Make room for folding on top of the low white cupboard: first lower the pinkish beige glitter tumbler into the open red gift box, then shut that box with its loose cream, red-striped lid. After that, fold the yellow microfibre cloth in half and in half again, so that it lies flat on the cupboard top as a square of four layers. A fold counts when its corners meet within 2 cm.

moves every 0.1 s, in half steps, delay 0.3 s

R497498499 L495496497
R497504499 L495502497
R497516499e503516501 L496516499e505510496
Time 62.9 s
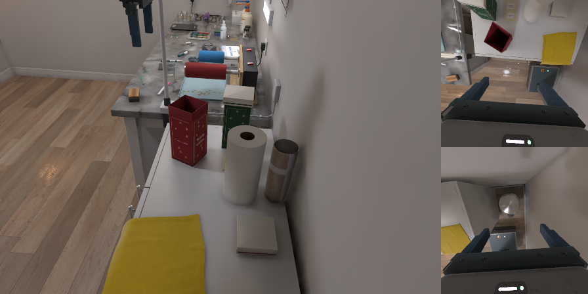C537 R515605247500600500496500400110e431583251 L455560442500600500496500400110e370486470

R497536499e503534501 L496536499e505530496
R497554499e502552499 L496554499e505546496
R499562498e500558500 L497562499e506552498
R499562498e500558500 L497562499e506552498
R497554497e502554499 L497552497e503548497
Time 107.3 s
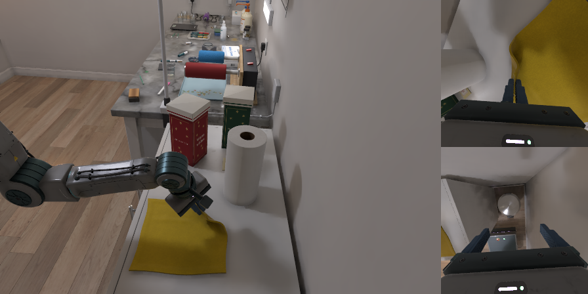C537 R515620247500600500496500400110e431598251 L494663388530592525431539440004e388631377

L418498465508536485500
L414498466508536485500
L409498470506538486500
L410496474504538486500
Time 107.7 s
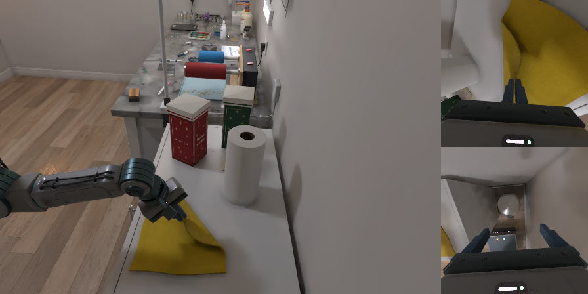C537 R515620247499600500496500400110e431598251 L482662381541588522423547456004e371635372

L420496485504538486500
L432494498503538489500
L449494510501538491500
L461492516500540492500
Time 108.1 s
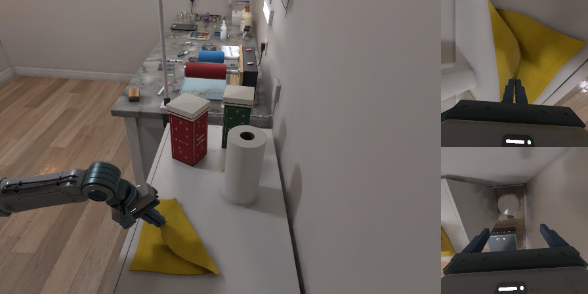C537 R515620247500600500496500400110e431598251 L468662376552584516420554474004e351635370

L472492523500540494500
L478490530500540494500
L484488534500540494500
L487488538498540494500
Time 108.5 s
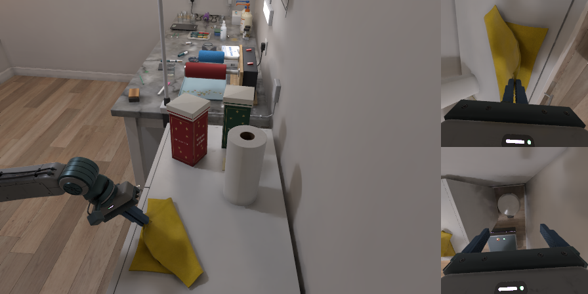C537 R515620247500600500496500400110e431598251 L459662376559581505420559492004e337634378

L492488540498540494500
L494490542499540496500
L498490540501540496500
L500490540501540496500
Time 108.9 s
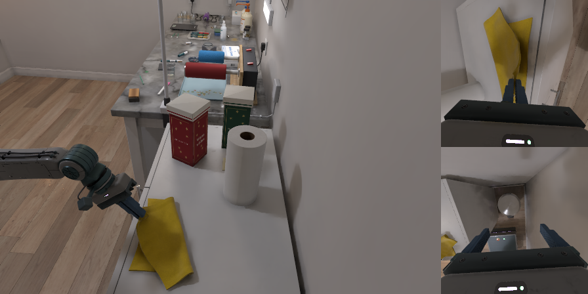C537 R515620247500600500496500400110e431598251 L456660381561579492422562509004e333630398

L504492539501540496500
L506494540499540498500
L512496538499540498500
L516500539499540498500
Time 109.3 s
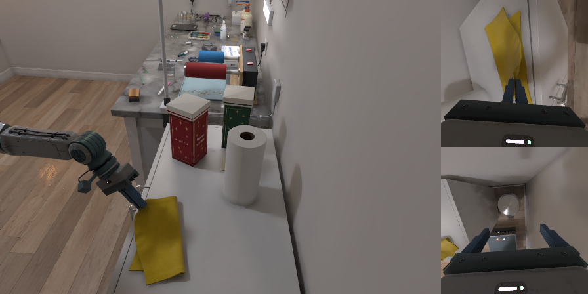C537 R515620247500600500496500400110e431598251 L455659388560577478427564526004e334622420

L523502539499538498500
L525502538500538500500
L522500531500532500500
L516500524502526499500
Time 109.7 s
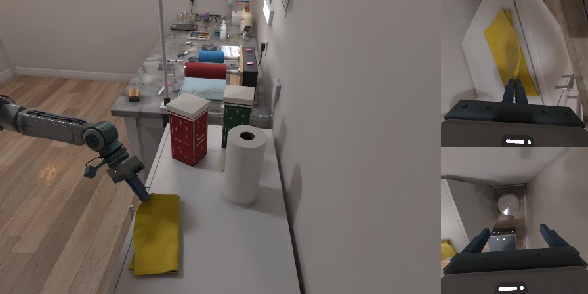C537 R515620247500600500496500400110e431598251 L457659394554576465435564541004e339614434

L509498514
L502498508502508499500
hold
hold
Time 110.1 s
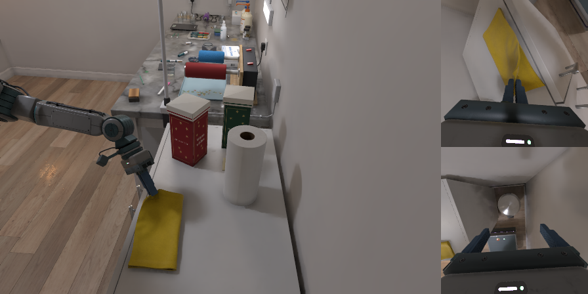C537 R516620248500600500496500400110e431598251 L461660400547576456444565552004e346611440

hold
hold
L490514501
L482532503
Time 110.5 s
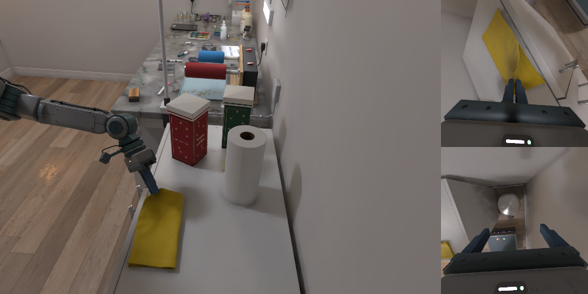C537 R515620247500600500496500400110e431598251 L461660401545577454446564554004e347610441

L476544505
L476546505499500498524
L482532502
hold
hold
